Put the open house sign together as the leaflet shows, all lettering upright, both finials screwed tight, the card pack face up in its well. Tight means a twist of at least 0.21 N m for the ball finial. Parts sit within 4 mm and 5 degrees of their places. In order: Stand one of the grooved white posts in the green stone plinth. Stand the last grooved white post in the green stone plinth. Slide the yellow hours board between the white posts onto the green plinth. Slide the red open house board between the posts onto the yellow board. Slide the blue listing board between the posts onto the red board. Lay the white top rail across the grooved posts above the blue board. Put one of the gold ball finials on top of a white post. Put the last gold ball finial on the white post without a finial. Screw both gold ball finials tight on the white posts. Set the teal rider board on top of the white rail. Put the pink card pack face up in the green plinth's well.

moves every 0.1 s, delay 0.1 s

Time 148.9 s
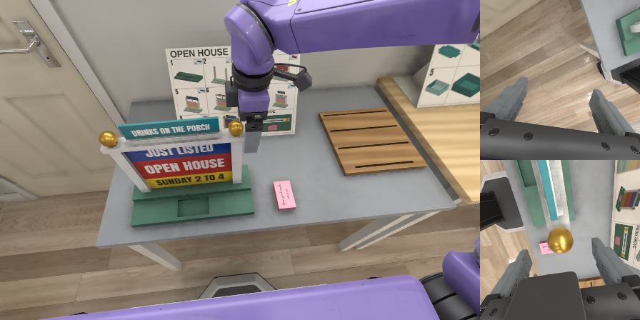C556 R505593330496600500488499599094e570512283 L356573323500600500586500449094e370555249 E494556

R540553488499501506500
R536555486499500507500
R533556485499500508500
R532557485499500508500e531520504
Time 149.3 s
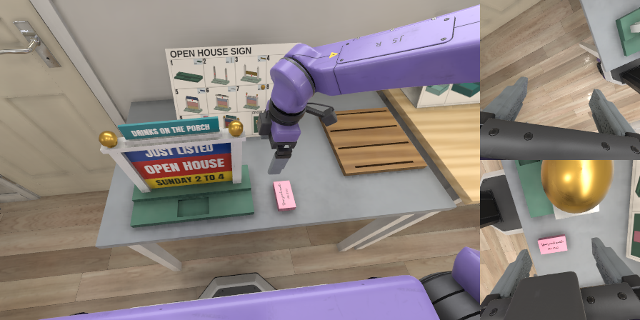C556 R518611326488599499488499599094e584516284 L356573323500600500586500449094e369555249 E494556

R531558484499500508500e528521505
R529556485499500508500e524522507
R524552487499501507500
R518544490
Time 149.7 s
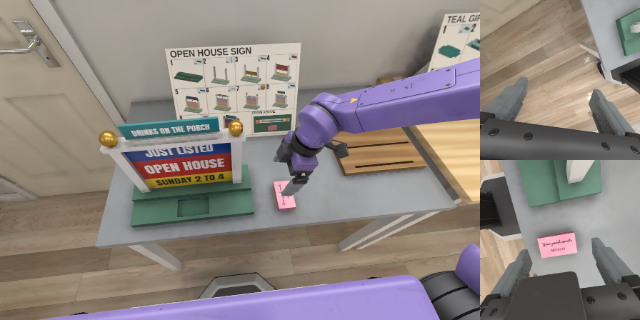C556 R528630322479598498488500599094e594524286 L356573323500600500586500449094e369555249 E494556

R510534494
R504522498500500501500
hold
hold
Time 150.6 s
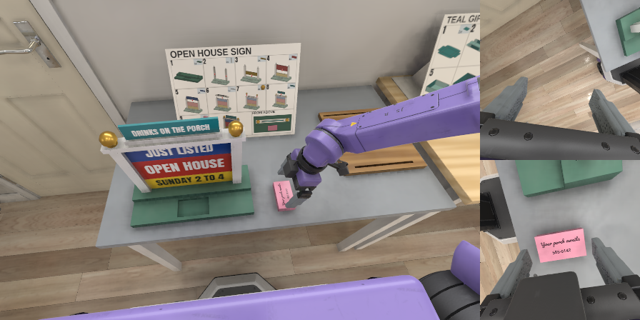C556 R532642320476597497489500599094e596529290 L356573323500600500586500449094e369555249 E494556

R500523500
R500520499
R500515499
R501510500
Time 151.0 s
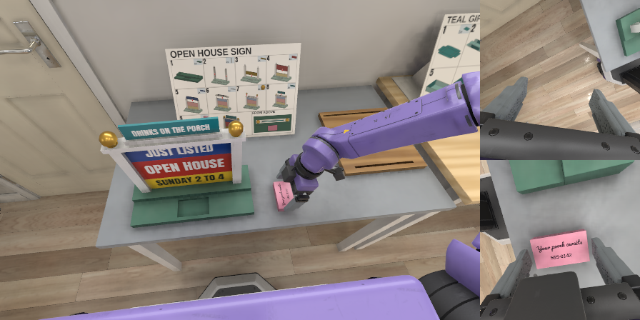C556 R532649320476597497489500599094e593532294 L356573322500600500586500449094e369555249 E494556

R501508500
hold
hold
hold
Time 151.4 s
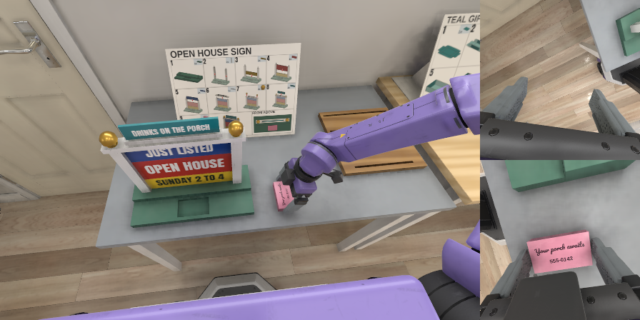C556 R532652320476597497489500599094e592534296 L356573323500600500586500449094e369555249 E494556

R500500500500500500460
R500500500500500500460
R500500500500500500460
R500500500500500500490
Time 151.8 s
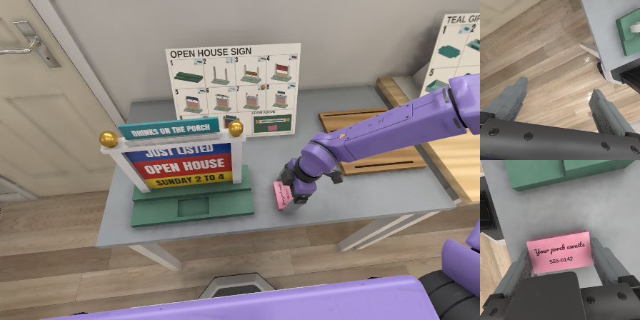C556 R532652320476597497489500599088e592534296 L356573323500600500586500449094e369555249 E494556

R500499500500500500490
R500495500500500500490
R500489500
R500480500
R500475499
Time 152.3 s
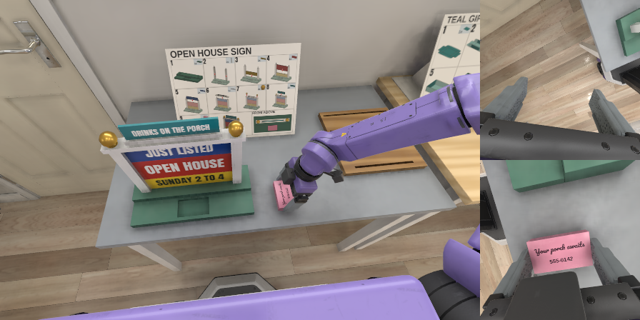C556 R532650320476597497489500599088e593533295 L356573322500600500586500449094e369555249 E494556

R500476500
R500482499
R500490500
R500495500
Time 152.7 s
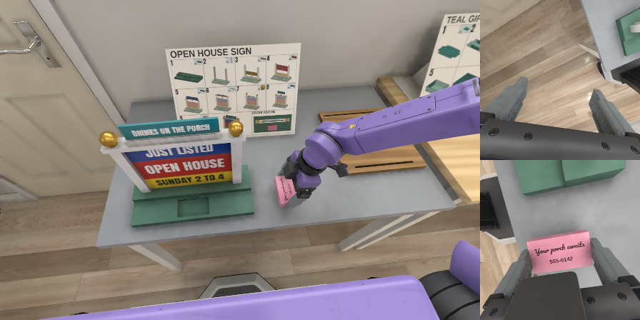C556 R532643320476597498489500599088e596530291 L356573323500600500586500449094e369555249 E494556

hold
hold
hold
R500500501501497500500
R500500501502493500500
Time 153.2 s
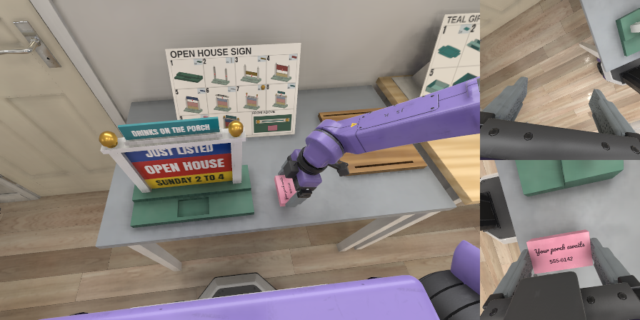C556 R532642320476597497489500599088e596530290 L356573323500600500586500449094e369555249 E494556

R501500502504487500500
R502500503505483499500
R502500503506479499500
R502500504507478499500
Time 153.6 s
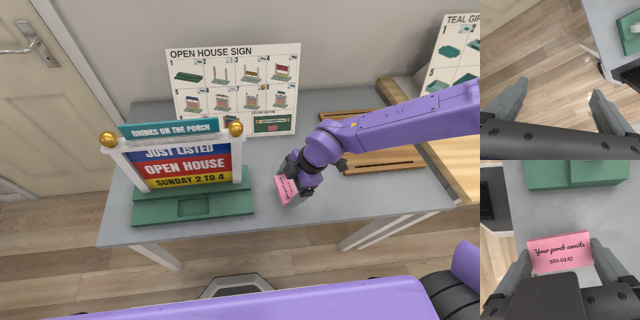C556 R532642320477597498474496596088e597530290 L356573323500600500586500449094e369555249 E494556

R502500504507477499500
R502500504507477499500
R502500504507477499500
R502500504507477499500
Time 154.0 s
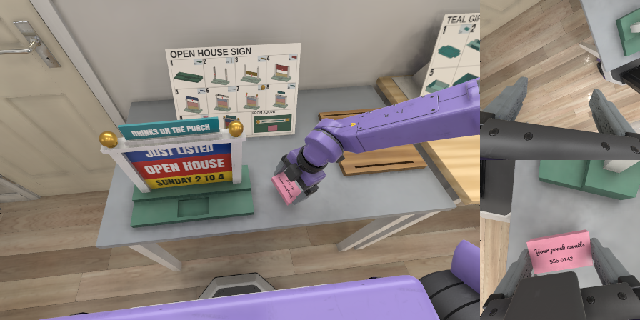C556 R533642322478598500449489586088e598531290 L356573322500600500586500449094e369555249 E494556

R502499504507476499500e500500499
R502499504507476499500
R502499504507476499500
R502500503506477498500
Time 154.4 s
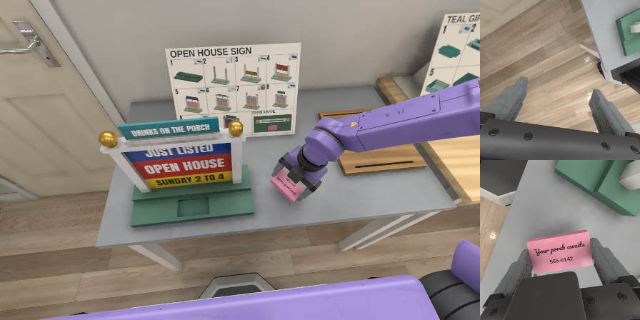C556 R534642323479598502428483567088e598531290 L356573322500600500586500449094e369555249 E494556

R502500504506477498500
R502500504506477498500
R502500504506477498500
R502500504506476498500
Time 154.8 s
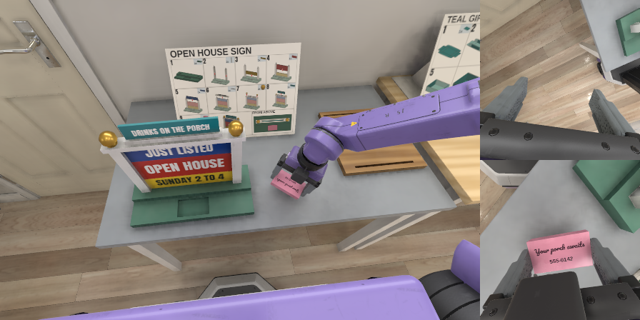C556 R534642324480598503412481544088e599532290 L356573322500600500586500449094e369555249 E494556

R503500504506476498500
R502500504506476498500
R502500504506477498500
R502500503506477498500
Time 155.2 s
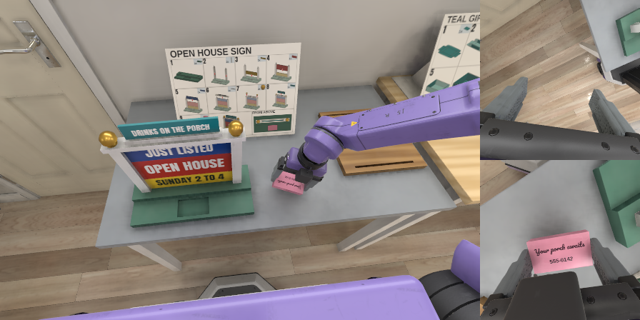C556 R535642326482598505403481517088e599533291 L356573323500600500586500449094e369555249 E494556

R502500503506477498500
R502500503506476498500
R502500504505476497500e498498501
R503499504505476497500e498498500
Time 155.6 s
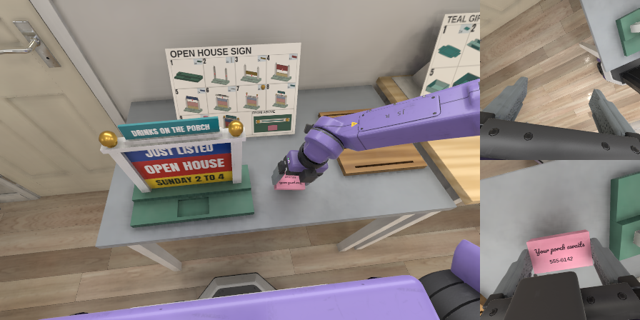C556 R536642327482598506402483489088e600533291 L356573323500600500586500449094e369555249 E494556

R503499504505477497500
R502499504506477497500
R502500504506477497500
R502500503505476497500
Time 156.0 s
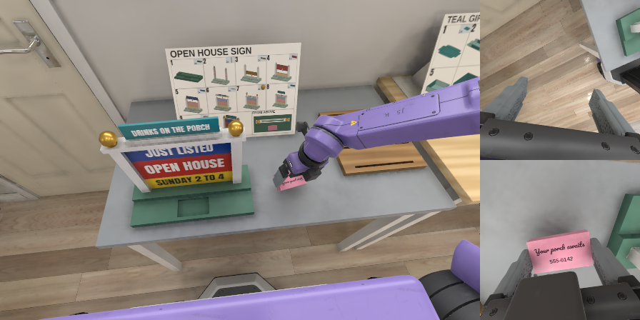C556 R536642328484598508408488462088e599533291 L356573322500600500586500449094e370555249 E494556

R501500503505476497500
R501500503505476497500
R501500503505476497500
R501500503505477497500
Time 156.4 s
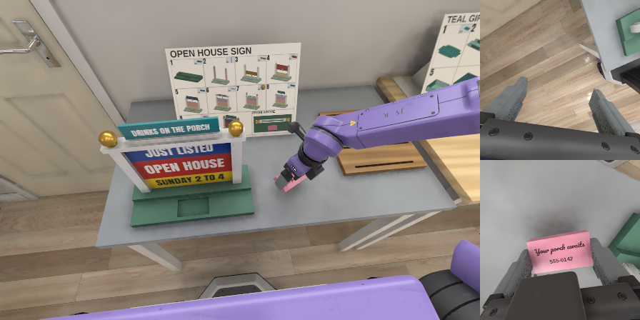C556 R537642329485598510422494438088e599533291 L356573322500600500586500449094e369555249 E494556

R501499502505477496500
R501499502504478496500
R500499502503484497500
hold
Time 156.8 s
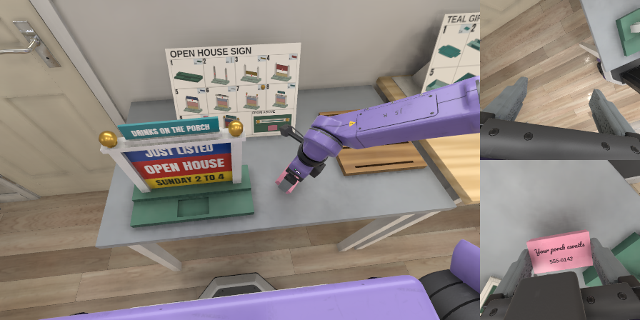C556 R537642330487599511441501420088e598533291 L356573323500600500586500449094e369555249 E494556

hold
hold
hold
R500500500502492499500
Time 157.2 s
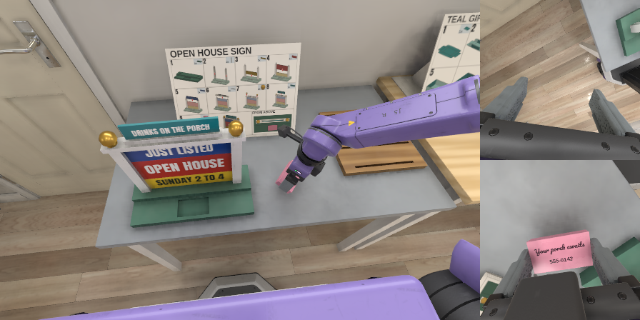C556 R537642331487599511444502417088e598533291 L356573323500600500586500449094e369555249 E494556

R500499500503484498500
R500499501504478497500
R499499501504477496500e495496501
R499499501504477496500
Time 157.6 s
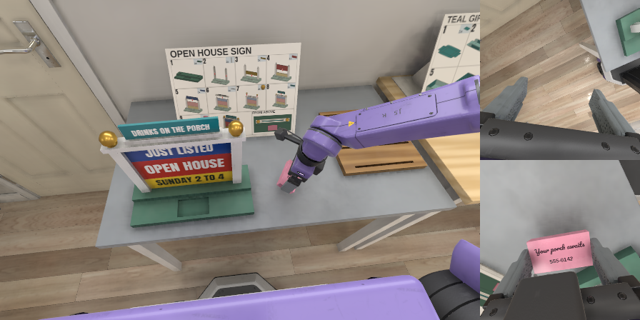C556 R537642331487598512460506409088e598533291 L356573323500600500586500449094e369555249 E494556

R498499501504477496500
R498499500504476496500
R498500500504476495500
R498500499504476495500
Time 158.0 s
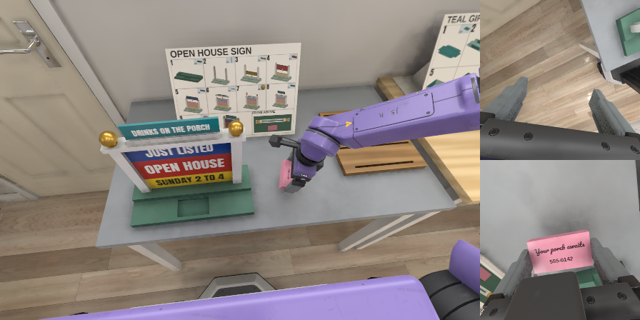C556 R536642331488598514486512402088e597532292 L356573323500600500586500449094e370555249 E494556

R497499499504477495500
R496499498504477496500
R495498498504476495500
R495498497504476495500
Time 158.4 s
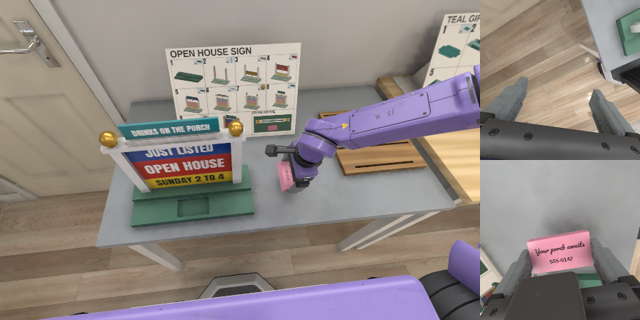C556 R535642331490598515514517402088e595531292 L356573322500600500586500449094e370555249 E494556

R494498496504476495500e489493501
R493498495503477495500
R491499493503477495500
R489498492503477495500
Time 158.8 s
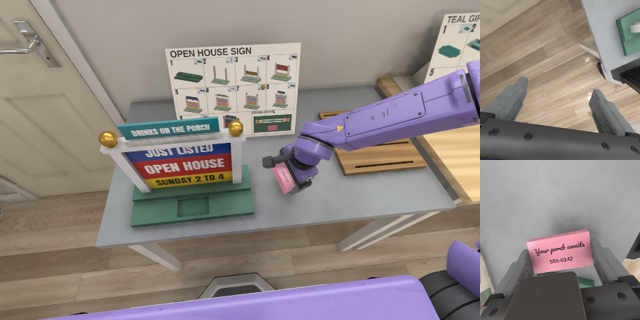C556 R533641329492598517541519411088e592529293 L356573323500600500586500449094e369555249 E494556

R488498491503476495500
R485497489503476495500
R482496485503476494500
R476496480503477494500
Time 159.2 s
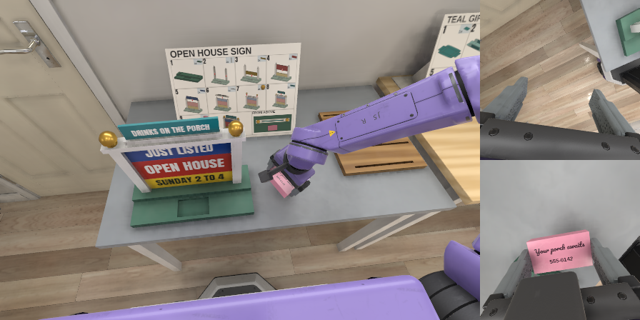C556 R529641326493598518565519426088e588527293 L356573322500600500586500449094e369555249 E494556

R470495476503477494500
R464495472503476495500
R459495471503476495500
R455495472503476494500e455492504
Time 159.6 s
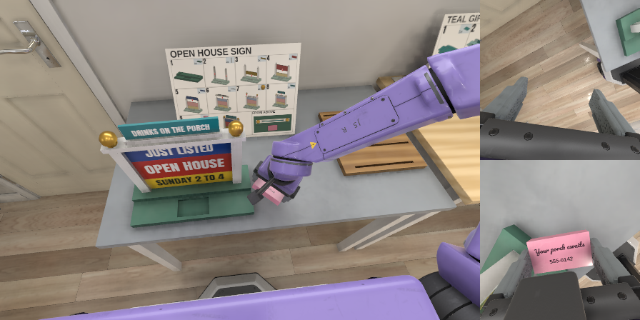C556 R519639318494598520583516447088e579524294 L356573323500600500586500449094e370555249 E494556

R451496475502477494500e451495504
R445497479502477494500
R440498484502477494500
R435499490502477495500
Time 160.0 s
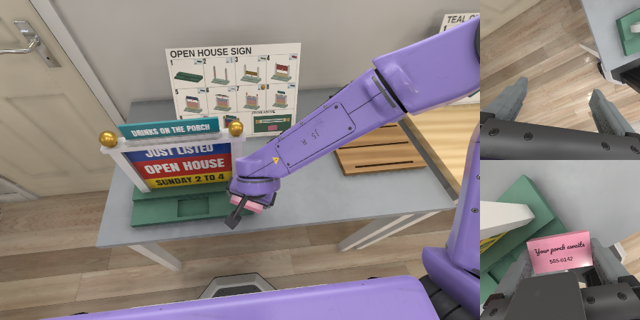C556 R502638310496598522595510472088e563522296 L356573323500600500586500449094e370555249 E494556

R432501495502477495500
R430502500502479495500
R431505503502480495500e447522501
R441508504501484496500e453522500
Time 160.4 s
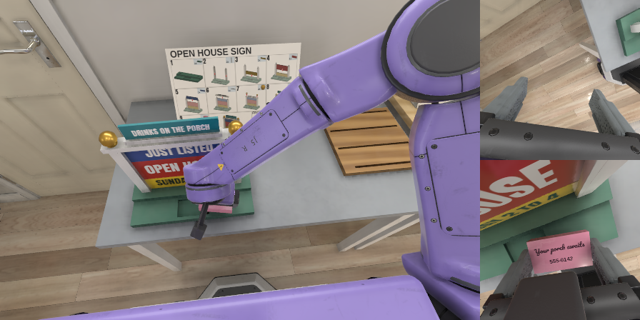C556 R480638309497597523600503497088e545526298 L356573322500600500586500449094e369555249 E494556

R454511504501487497500e462521499
R472514503501492499500e476519502
R487515502e488517505
R496512502e497514507
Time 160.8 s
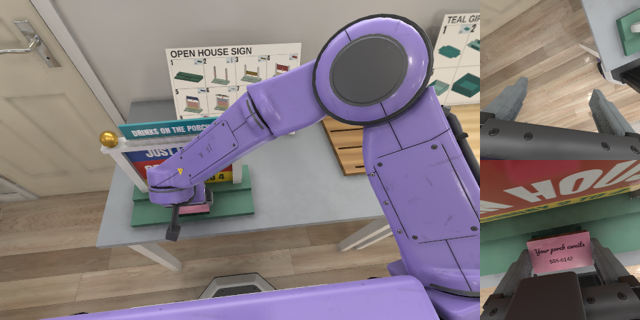C556 R466642309498597524599500511088e531533298 L356573323500600500586500449094e370555249 E494556

R500508501e501511507
Re502506505
hold
hold
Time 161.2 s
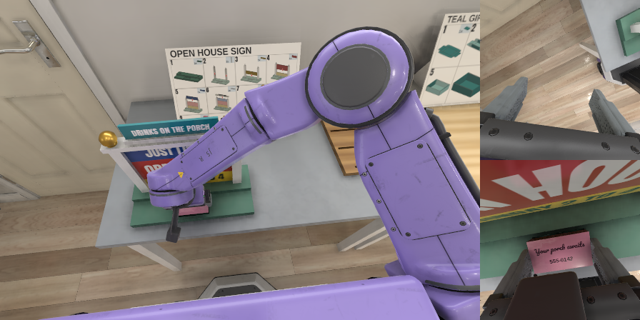C556 R465645309497597524599500512088e531537300 L356572323500600500586500449094e370555249 E494556

hold
R500501501503500502500
R500503501506500504500e501500500
R499504500506500504500
R500504499504500503500e503505504
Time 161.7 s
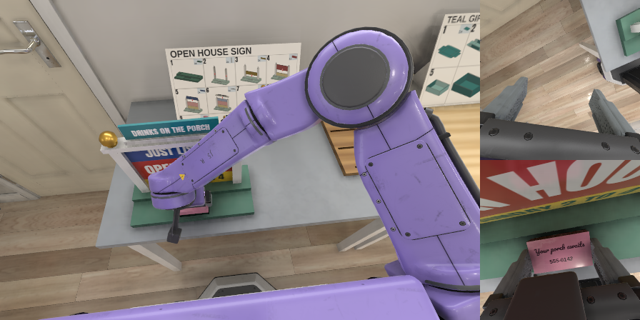C556 R465645310495596527599501512088e531537300 L356573322500600500586500449094e370555249 E494556

R501502498
R503501498
R503500498
R502501499499500500500
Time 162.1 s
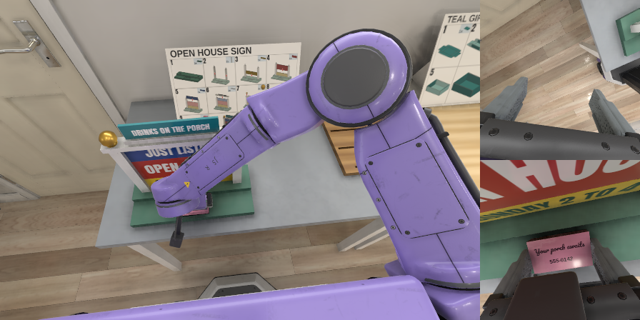C556 R465646309493595530599504512088e531538301 L356572322500600500586500449094e370555249 E494556

R501501499497500498500
R501502499496500497500
R500503500495500496500
R500504500495500496500
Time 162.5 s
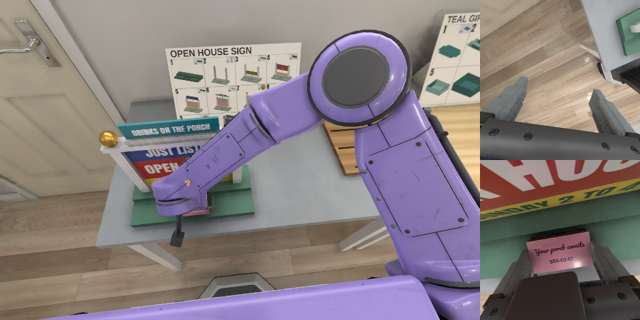C556 R465647309494596528599503512088e532539301 L356572323500600500586500449094e370555249 E494556

R500506500
R499507501
hold
hold
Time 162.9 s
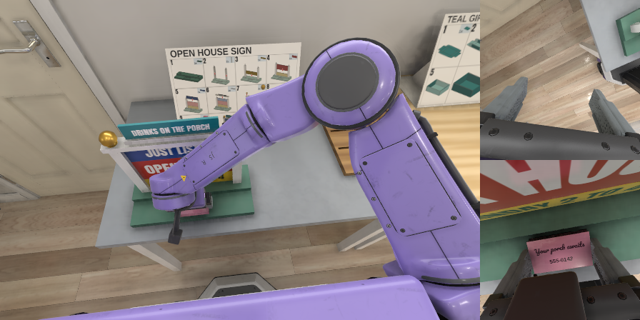C556 R465648309498597524599499512088e531541302 L356572322500600500586500449094e370555249 E494556

hold
hold
R500501500500500500514
hold
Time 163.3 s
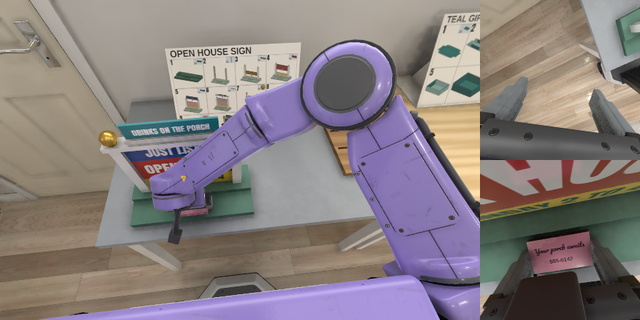C556 R465649310497597524599500512088e531542303 L356572323500600500586500449094e369555249 E494556

hold
hold
R501499500
R501492498
R502484497
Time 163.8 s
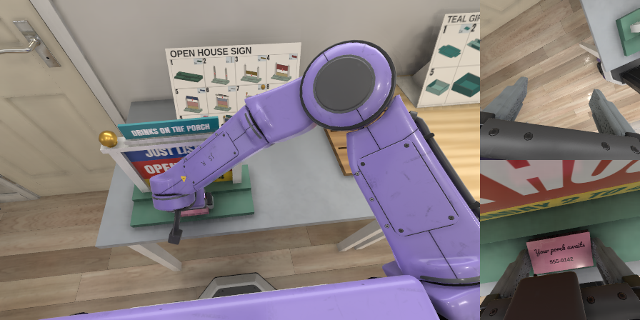C556 R465649309497597524599500512094e531542302 L356572323500600500586500449094e370555249 E494556

R510478498
R522477501
R540482506
R554487510
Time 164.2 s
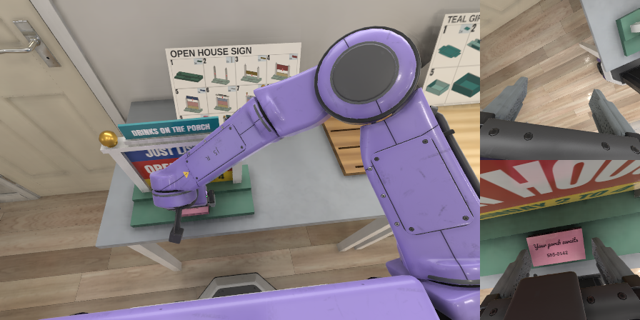C556 R468643309497597524599500512094e535538302 L356572323500600500586500449094e370555249 E494556

R564491509e552478500
R568491507e555478495
R569491507
R569491510
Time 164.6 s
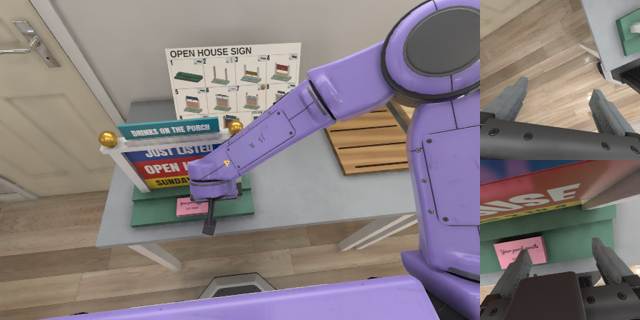C556 R487639312497597524599500512094e551530302 L356573322500600500586500449094e369555249 E494556

R568492516
R566492522
R564492528
R562492532
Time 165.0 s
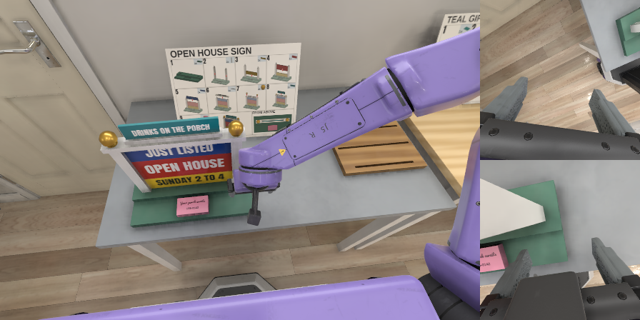C556 R509636317497597524599500512094e572526298 L356573323500600500586500449094e369555249 E494556

R560492535
R559492538
R559492540
R558492540
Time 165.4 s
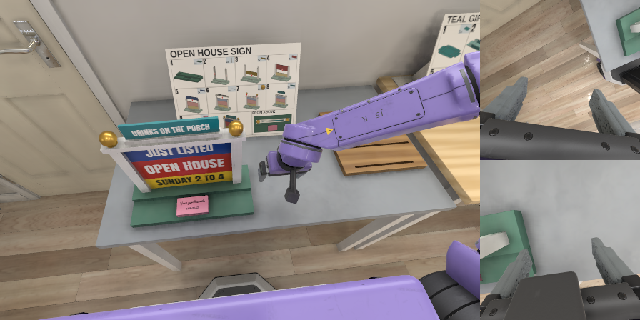C556 R529633328496597524599501512094e591527291 L356573323500600500586500449094e369555249 E494556

R555492539
R550493535
R539495528
R528496520
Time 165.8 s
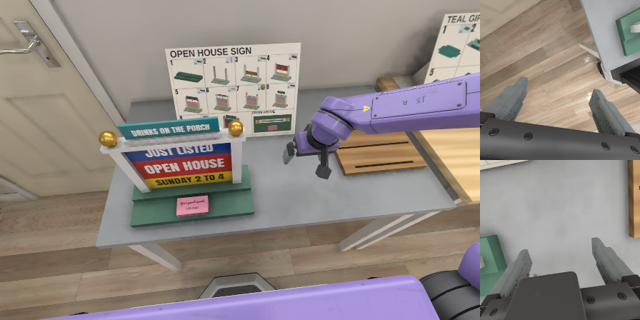C556 R546631341497597523599501512094e603530285 L356573323500600500586500449094e369555249 E494556

R516498511
hold
R503500501500500499500
hold
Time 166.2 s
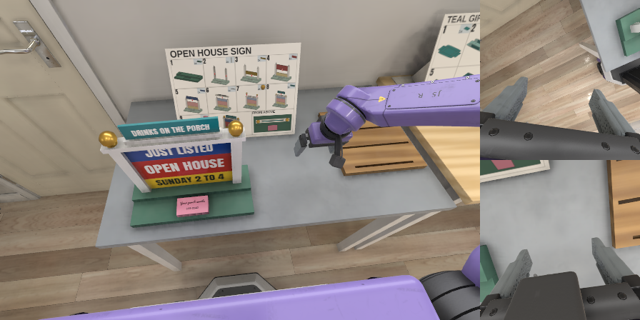C556 R554630346497597523599500512094e606532283 L356573323500600500586500449094e369555249 E494556

R500500500
hold
hold
hold
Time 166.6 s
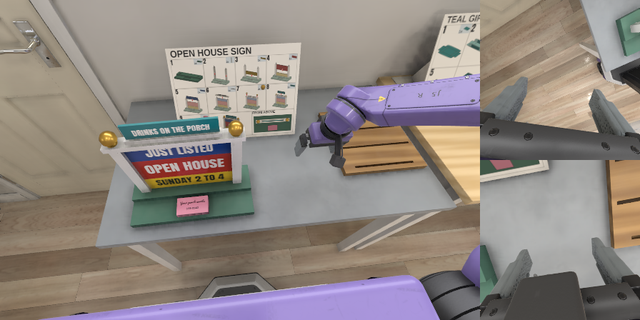C556 R554630346498597523599499512094e606532283 L356573323500600500586500449094e369555249 E494556

hold
hold
hold
hold
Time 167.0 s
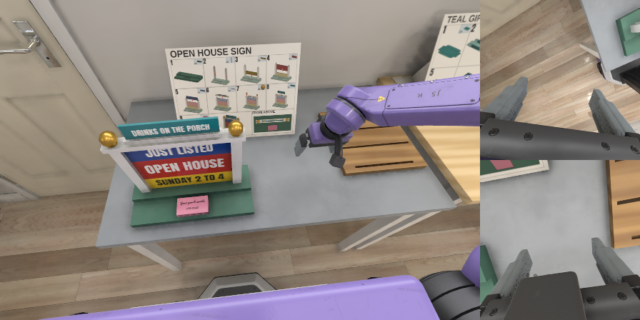C556 R554630346498597523599499512094e605532283 L356573323500600500586500449094e369555249 E494556

done
